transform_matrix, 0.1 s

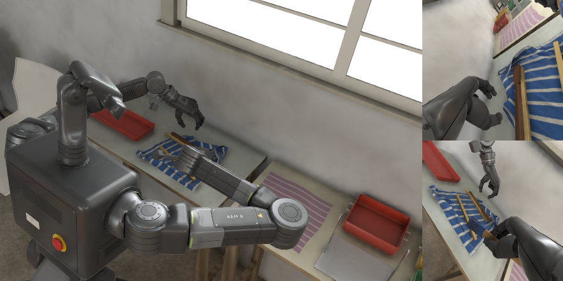R 420 -101 874, 18 3 -98, 91 38 17, 0, tips 30 49 121, 24 59 127, 6 45 123, -10 43 56, -22 42 51. L 629 88 849, 20 -6 -98, -39 91 -13, 40, tips 15 -19 124, 24 -74 125, 6 -74 125, -10 -41 66, -21 -40 59. Base. Camera -319 -608 1757, 65 41 -64, 58 -81 7
right matrix: -0.374 0.911 0.176 0.420 0.927 0.375 0.026 -0.101 -0.043 0.172 -0.984 0.874; gripper: 0.000; thumb: 0.030 0.049 0.121; index: 0.024 0.059 0.127; middle: 0.006 0.045 0.123; ring: -0.010 0.043 0.056; little: -0.022 0.042 0.051
left matrix: -0.897 -0.394 0.201 0.629 -0.412 0.909 -0.057 0.088 -0.161 -0.135 -0.978 0.849; gripper: 0.040; thumb: 0.015 -0.019 0.124; index: 0.024 -0.074 0.125; middle: 0.006 -0.074 0.125; ring: -0.010 -0.041 0.066; little: -0.021 -0.040 0.059
base: 0.000 0.000 0.000

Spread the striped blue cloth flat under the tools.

right matrix: -0.373 0.911 0.176 0.420 0.927 0.375 0.026 -0.101 -0.042 0.173 -0.984 0.874; thumb: 0.022 0.077 0.104; index: 0.018 0.031 0.114; middle: 0.005 0.042 0.121; ring: -0.010 0.043 0.057; little: -0.021 0.041 0.051
left matrix: -0.903 -0.382 0.196 0.628 -0.400 0.915 -0.058 0.089 -0.157 -0.131 -0.979 0.847; gripper: 0.047; thumb: 0.015 -0.015 0.124; index: 0.024 -0.078 0.125; middle: 0.006 -0.078 0.125; ring: -0.010 -0.041 0.065
